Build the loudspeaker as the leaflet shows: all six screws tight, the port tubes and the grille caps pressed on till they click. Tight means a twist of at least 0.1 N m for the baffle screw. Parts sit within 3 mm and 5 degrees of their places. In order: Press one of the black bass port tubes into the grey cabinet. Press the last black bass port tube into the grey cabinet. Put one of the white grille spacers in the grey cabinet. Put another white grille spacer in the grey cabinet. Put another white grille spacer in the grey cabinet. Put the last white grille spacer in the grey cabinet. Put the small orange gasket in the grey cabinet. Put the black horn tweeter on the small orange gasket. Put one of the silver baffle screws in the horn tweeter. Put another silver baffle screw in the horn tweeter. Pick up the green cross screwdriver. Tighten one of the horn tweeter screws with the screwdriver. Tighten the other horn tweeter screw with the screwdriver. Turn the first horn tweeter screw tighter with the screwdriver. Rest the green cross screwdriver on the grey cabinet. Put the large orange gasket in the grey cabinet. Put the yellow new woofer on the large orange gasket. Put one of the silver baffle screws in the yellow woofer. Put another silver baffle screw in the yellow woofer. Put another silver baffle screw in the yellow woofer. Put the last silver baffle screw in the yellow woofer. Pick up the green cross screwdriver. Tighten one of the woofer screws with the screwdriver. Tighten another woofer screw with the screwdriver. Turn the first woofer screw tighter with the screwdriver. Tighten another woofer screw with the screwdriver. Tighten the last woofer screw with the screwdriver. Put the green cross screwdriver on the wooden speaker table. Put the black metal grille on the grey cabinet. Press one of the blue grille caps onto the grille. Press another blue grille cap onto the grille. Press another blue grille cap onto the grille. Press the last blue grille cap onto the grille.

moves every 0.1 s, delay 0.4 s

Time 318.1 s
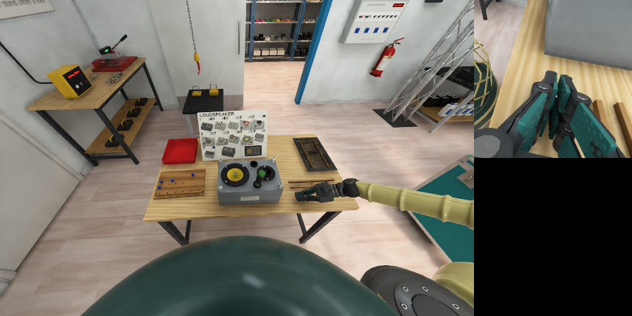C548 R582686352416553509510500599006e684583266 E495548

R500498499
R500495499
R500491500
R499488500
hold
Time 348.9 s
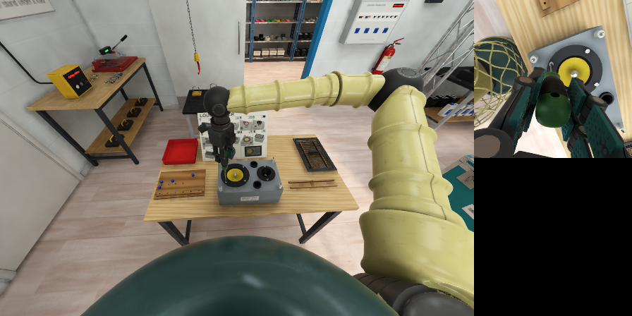C548 R489616357500600500563500578031e609551359 E495548

R499500498500553500500e499490498
R499500498500552500500e499490498
R499500498500552500500e498490498
R498500498500553500500e498489498
R498500499500551500500e497489498
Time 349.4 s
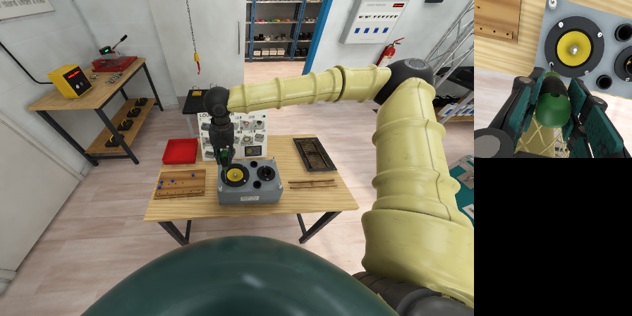C548 R489616356500600500600500491031e609545358 E495548

R498500499500533501500
R499500499500513501500
hold
hold
R499500500500496500500
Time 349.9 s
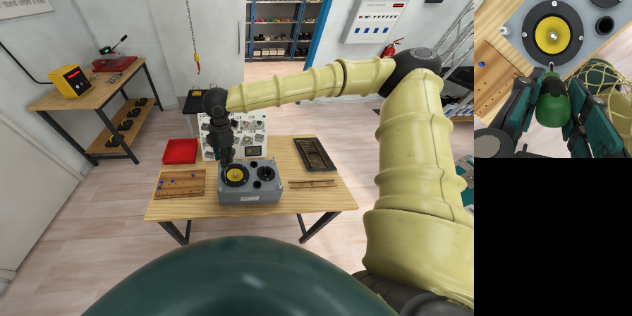C548 R489616356501600500557499418031e607539357 E495548

R499498500500481500500e503505501
R500496501500465501500e503510501
R501497502499454501500e505511501
R502499501499449500500e504512502
R501500501500448500500e503511502
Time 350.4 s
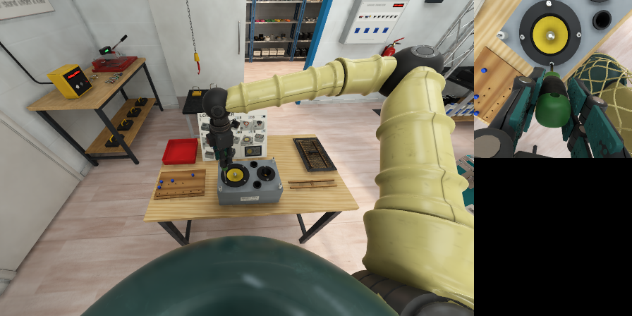C548 R489616356501600500552500415031e607538357 E495548

R500500501500448500500e502511502
R499500501500448500500e500512503
R499500502500447500500e500511503
R499500502500447500500e500511503
R499500501500448500500
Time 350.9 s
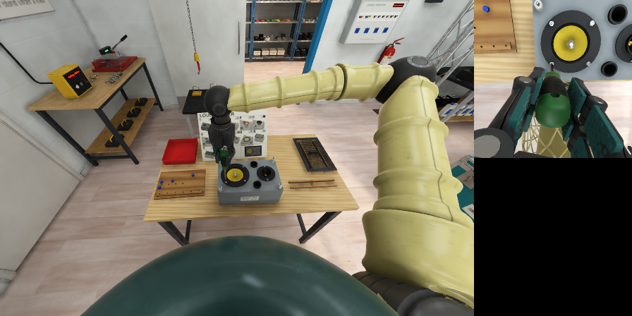C548 R490615356500600500599500486031e609544358 E495548

R499500501500448500500e499509502
R498500500500448500500e498512503
R497500500500447500500
R497500501500447500500e498509503
R498500500500448500500
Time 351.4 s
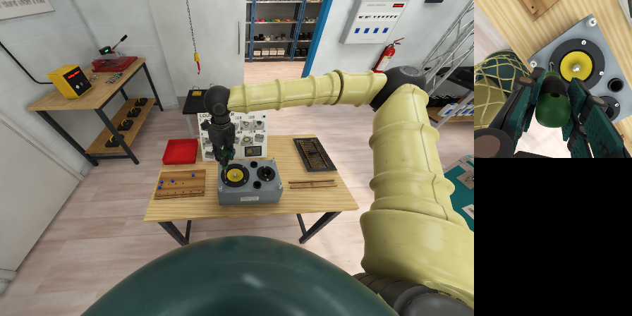C548 R489615357500600500567500574031e609550359 E495548

R498500499500448500500e499509502
R498500499500448500500e499509502
R498500498500447500500e499510502
R498499498500447500500e498509502
R499500498500448500500
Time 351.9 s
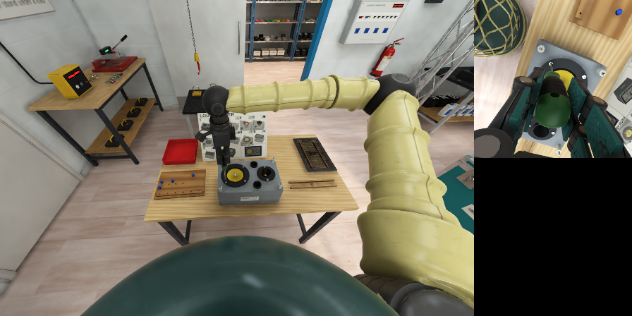C548 R488616358500600500476500597031e609555360 E495548

R499500498499448500500e501506501
R499500498499447500500e500510502
R500500498500447500500e501509501
R500500498500448500500e499508501
R500500498500452500500
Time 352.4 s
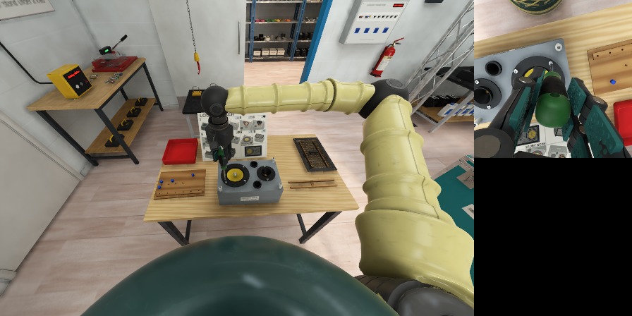C548 R487615357500600500410500544031e608559361 E495548

R500500499500469500500
R500501500e502503500
R500502500e501505500
R499503500500504501500e501504500
R499503500500521501500e500501500
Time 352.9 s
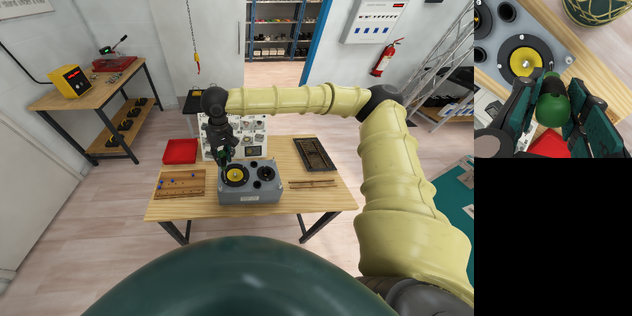C548 R487615356500600500416500446031e607563362 E495548

R499502501500540500500
R499502502500549500500e501495499
R499502502500552501500e500499499
R500502501500552501500
R500502501501552501500e503493498
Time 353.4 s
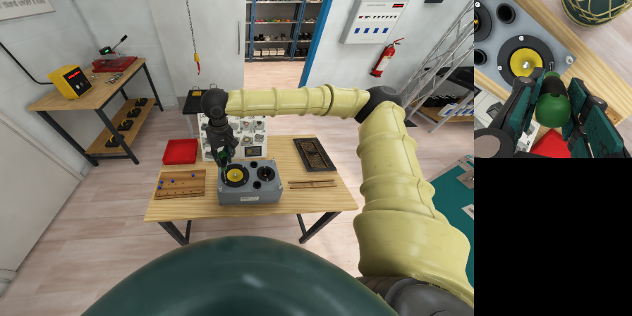C548 R487617356500600500408500461031e607564362 E495548

R500502501501552500500e502498499
R500502501500551500500
R501502502500551501500e501494498
R501502501501552501500e502496498
R501502500501552500500
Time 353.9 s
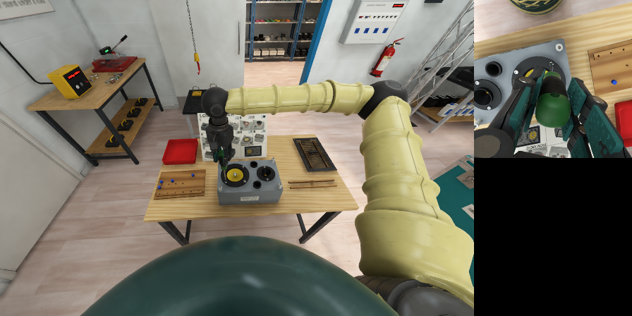C548 R488616357500600500415500552031e608559362 E495548

R501502500501552500500e501493498
R501502500501552500500
R501502499501552500500e503493498
R501502499500552500500e503494498
R502502499500551500500e501495498
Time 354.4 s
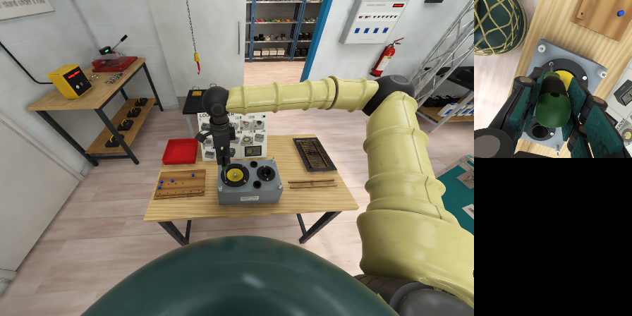C548 R488616358500600500484500599031e608556361 E495548

R501502499500551500500e501493498
R500502498500551500500e500491498
R499502498500552500500e498492499
R499502498500552500500e498493499
R499502498500551500500e501491498
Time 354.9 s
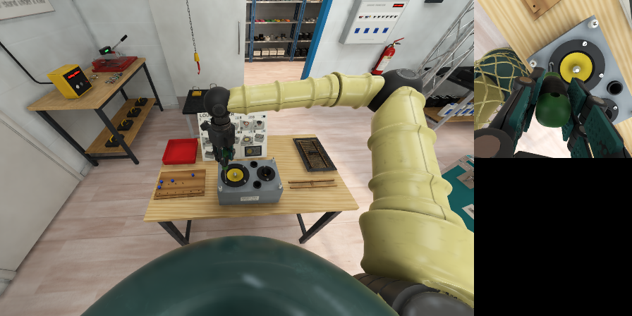C548 R489616357500600500577500563031e609551359 E495548

R499502498500551501500e500490497
R499502498500552501500e499493498
R498502498500552501500
R498502499500551501500e498491498
R498502499500536501500
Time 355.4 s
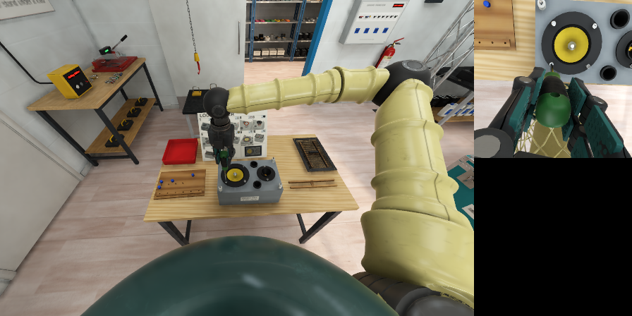C548 R489616356501600500596499474031e609546358 E495548

R499502500500516501500
hold
hold
R500498500500481500500e502506501
R500496500500462500500
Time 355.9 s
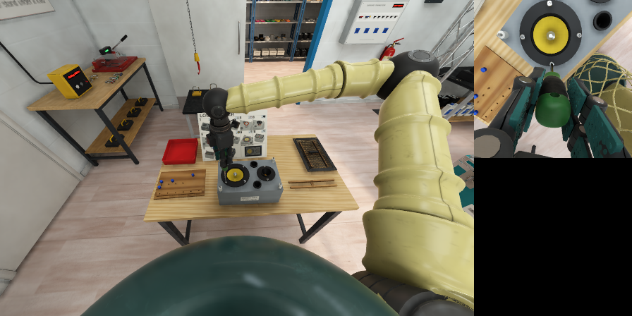C548 R489616356501600500548500412031e608541358 E495548

R500496501500452501500e503510501
R501498501500450500500e504513502
R502500501500448500500e502513502
R500500502500447500500e501510502
R499500502500448500500e500509502
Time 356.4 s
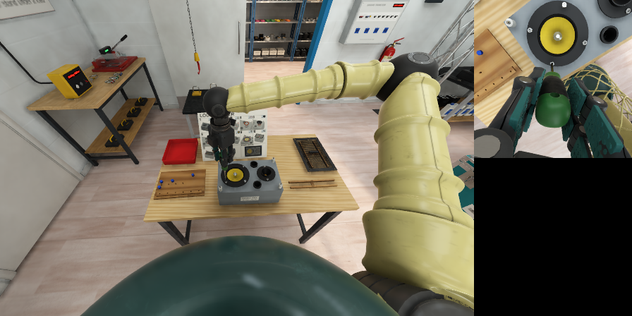C548 R489615356500600500575500434031e608542357 E495548

R499500501500448499500e499511503
R499500501500448500500
R499500501500447500500e500509502
R499499501500447500500e498512503
R498500501500448500500
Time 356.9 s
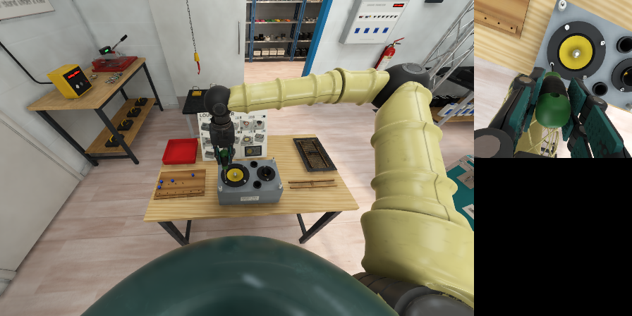C548 R489615357500600500599500515031e610548358 E495548

R497500501500448500500e498507502
R497500500500447500500e496511503
R498500499500447500500e498509502
R498500499500448500500e498507502
R498500498500448500500e498508502
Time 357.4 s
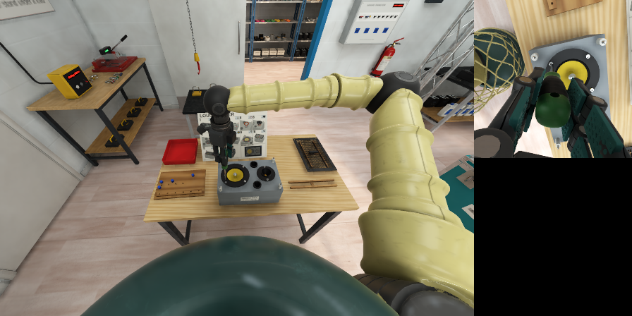C548 R489615357500600500534500594031e609553360 E495548

R498499499500447500500e498508502
R499500499500447500500e498510502
R499500499500448500500
R499500498500448500500e500506501
R499500497500448500500e499509501
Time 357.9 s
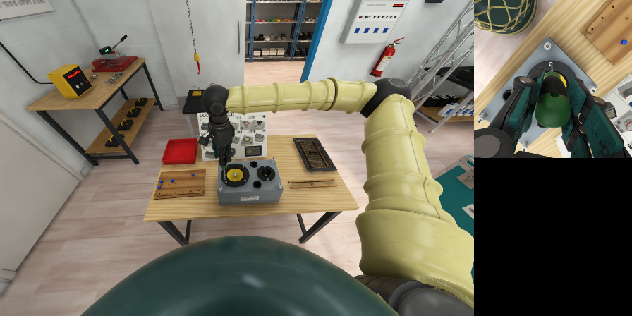C548 R488615357500600500441500581031e608558361 E495548

R500500498499448500500e499509501
R500500499499447500500e499507501
R500500498500451500500e499507501
R500501498500469500500
R500501499
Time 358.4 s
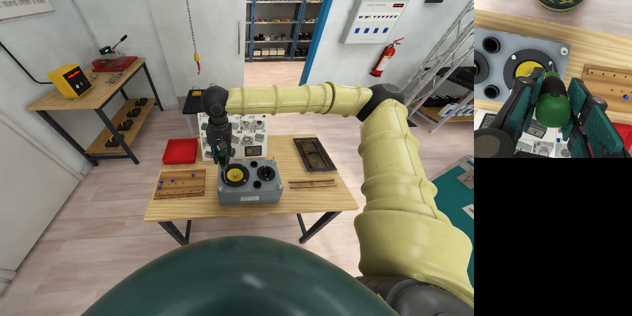C548 R487615356500600500400500496031e608562362 E495548

R500503500
R500504500500503500500
R500504501500521500500e499501500
R499505502500541500500e499499500
R499505502500550500500e499495499
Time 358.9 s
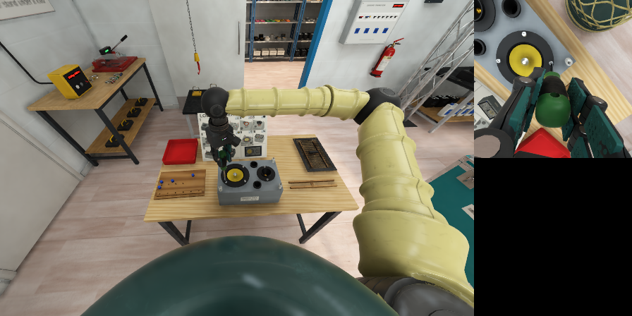C548 R487616356500600500418500443031e608565362 E495548

R500505501500552500500e499496499
R500505501500552500500e501496499
R500505502500552500500e502494499
R500504501500553500500e501495499
R501504501500553500500e501497499
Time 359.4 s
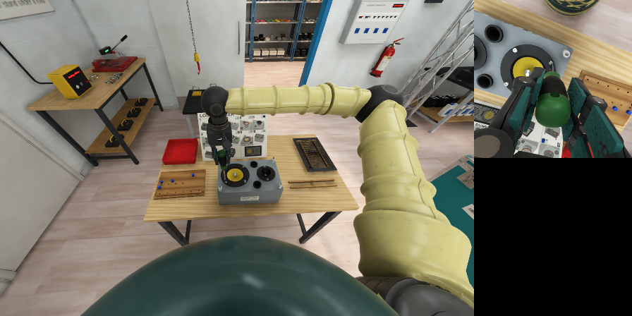C548 R487615357500600500400500497031e608562362 E495548

R501504501500552500500e501497499
R501504501500552500500e502497499
R501504500500552500500e501496499
R501504500500552500500e503493498
R501504499500552500500e502492498
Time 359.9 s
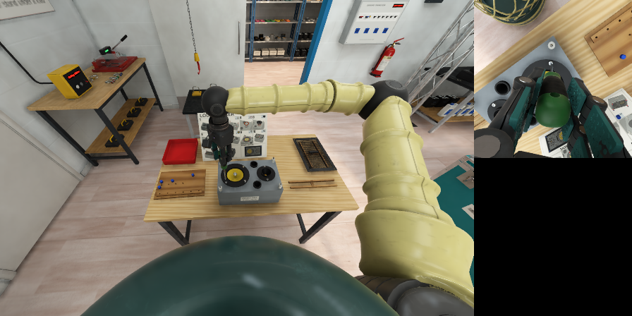C548 R488616357500600500440500580031e608559361 E495548

R501504499500553500500e502496499
R501504499500553501500e502495498
R501504499499552501500e501495498
R500504498500552501500e502494498
R500504498500552501500e500494498
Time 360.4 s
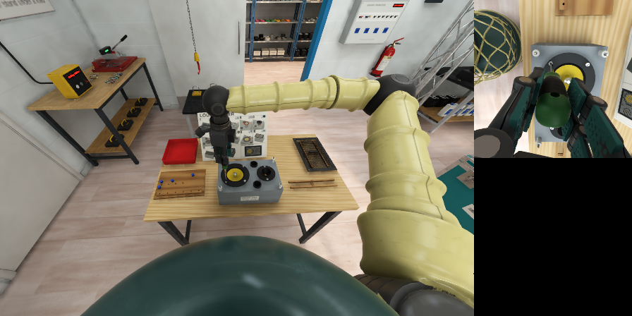C548 R489615358500600501521499598031e609555360 E495548

R499504498500552501500e501494498
R499504498500552501500e502493498
R499504498500552501500e501493498
R499504499500553501500e502493498
R498504499500553501500e500494499
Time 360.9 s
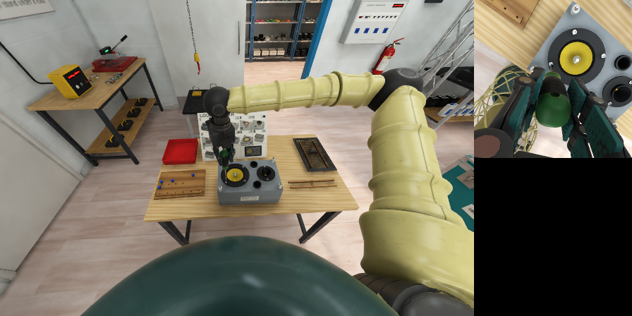C548 R489616357501600501595499530031e609551360 E495548

R497504499500552501500e499493499
R497504499501551501500e500491498
R498504499501537501500e502494498
R499504500501517501500e503499499
hold
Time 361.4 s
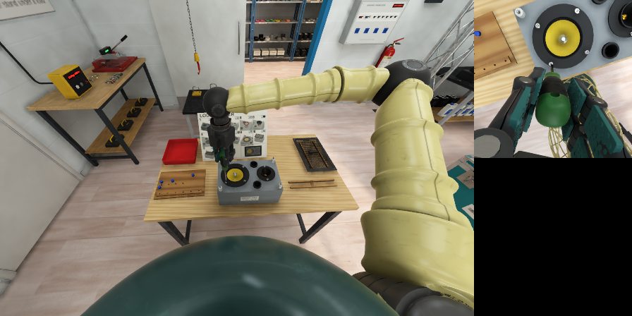C548 R489616356501600500580499440031e608546359 E495548

R500504501500501501500
hold
R500501500
R499496500
R499491500500497501500
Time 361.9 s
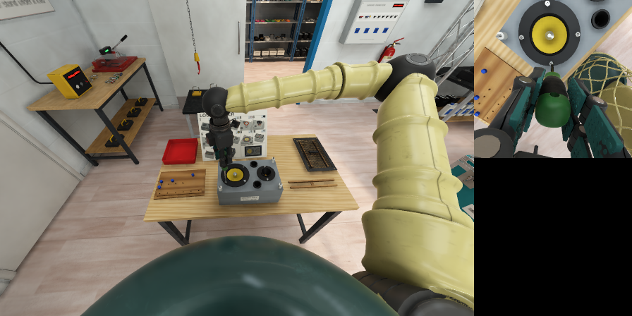C548 R489616356501600500548499412031e608543358 E495548

R500486500500491500500e501498499
R500489499500480500500e501501500
R499494498500469500500e500504501
R499498498500459500500e500508502
R500498498500451500500e500509502
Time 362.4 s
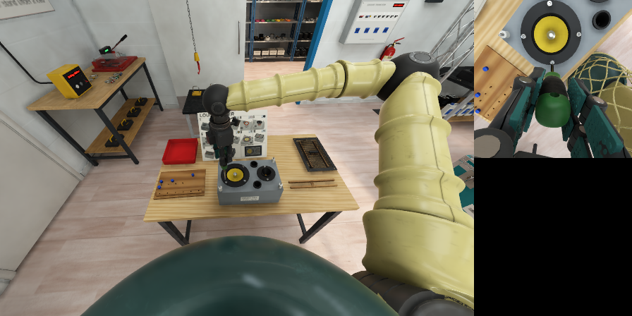C548 R489613355500600500551500414031e608542357 E495548

R500497497500447500500e500509502
R499497497500447500500e500511503
R499497497500447500500e499511503
R499498497499446500500e498511503
R499498497500446500500e499509502
